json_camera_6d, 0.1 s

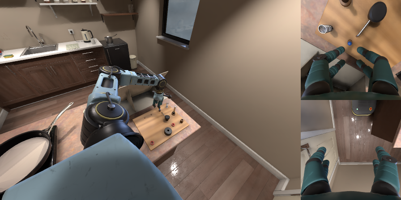R 494 247 166, 0 71 71, -53 -60 60, 112, tips 19 -66 131, 19 66 131, -19 66 131, -19 -66 131. L 60 38 787, -1 72 70, -37 65 -66, 27, tips 19 22 131, 19 -22 131, -19 -22 131, -19 22 131. Base. Head 58 45. Camera 1578, 0 -71 -71
{"right": {"position": [0.494, 0.247, 0.166], "rotation": [-0.848, 0.375, -0.374, -0.530, -0.599, 0.600], "gripper": 0.112, "thumb": [0.019, -0.066, 0.131], "index": [0.019, 0.066, 0.131], "middle": [-0.019, 0.066, 0.131], "ring": [-0.019, -0.066, 0.131]}, "left": {"position": [0.060, 0.038, 0.787], "rotation": [0.927, 0.266, -0.264, -0.374, 0.646, -0.665], "gripper": 0.027, "thumb": [0.019, 0.022, 0.131], "index": [0.019, -0.022, 0.131], "middle": [-0.019, -0.022, 0.131], "ring": [-0.019, 0.022, 0.131]}, "base": [0.000, 0.000, 0.000], "head": [1.011, 0.784]}

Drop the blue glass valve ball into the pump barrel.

{"right": {"position": [0.493, 0.247, 0.166], "rotation": [-0.848, 0.375, -0.374, -0.530, -0.600, 0.599], "gripper": 0.112, "thumb": [0.019, -0.066, 0.131], "index": [0.019, 0.066, 0.131], "middle": [-0.019, 0.066, 0.131], "ring": [-0.019, -0.066, 0.131]}, "left": {"position": [0.061, 0.048, 0.804], "rotation": [0.922, 0.276, -0.271, -0.387, 0.650, -0.654], "gripper": 0.028, "thumb": [0.019, 0.022, 0.131], "index": [0.019, -0.022, 0.132], "middle": [-0.019, -0.022, 0.131], "ring": [-0.019, 0.022, 0.131]}, "base": [0.000, 0.000, 0.000], "head": [1.009, 0.784]}
